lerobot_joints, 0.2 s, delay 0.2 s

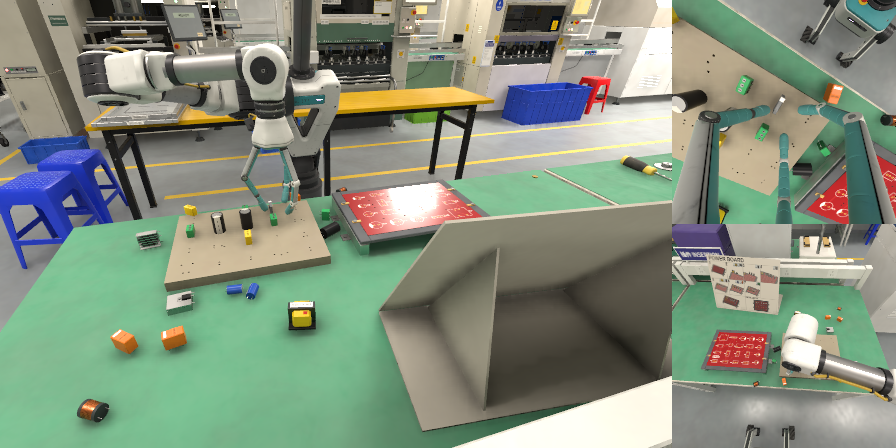R joints 134 51 -94 124 110 -94 -15, 565 -173 23, 0 -1 -100, 3 100 -1, 50, tips 0 -31 199, 27 16 200, -27 16 200. Torso joints 115. Base. Camera 1265 -255 398, -81 26 -53, 30 95 0
{"j1.pos": 134.2, "j2.pos": 50.8, "j3.pos": -94.1, "j4.pos": 124.3, "j5.pos": 110.5, "j6.pos": -94.0, "j7.pos": -14.9, "grip.pos": 28, "thumb_x.pos": 0.0, "thumb_y.pos": -31.1, "thumb_z.pos": 199.5, "index_x.pos": 26.7, "index_y.pos": 15.7, "index_z.pos": 199.8, "middle_x.pos": -27.2, "middle_y.pos": 15.7, "middle_z.pos": 199.8, "t1.pos": 114.9, "forward.pos": 0.0, "left.pos": 0.0, "turn_left.pos": 0.0}

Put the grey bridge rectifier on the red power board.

{"j1.pos": 132.5, "j2.pos": 53.2, "j3.pos": -94.9, "j4.pos": 127.0, "j5.pos": 107.8, "j6.pos": -92.1, "j7.pos": -14.4, "grip.pos": 13, "thumb_x.pos": 0.0, "thumb_y.pos": -15.6, "thumb_z.pos": 199.5, "index_x.pos": 13.2, "index_y.pos": 7.2, "index_z.pos": 199.8, "middle_x.pos": -13.7, "middle_y.pos": 8.2, "middle_z.pos": 199.8, "t1.pos": 114.9, "forward.pos": 0.0, "left.pos": 0.0, "turn_left.pos": 0.0}
